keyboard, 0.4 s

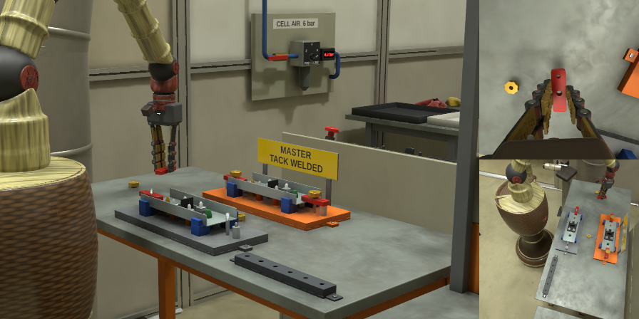R -211 457 2126, 0 100 0, 88 0 -47, 23. Base. Camera 530, 0 20 98, 100 0 0

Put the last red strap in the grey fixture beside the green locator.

> d10 r12 s28 e2 x8
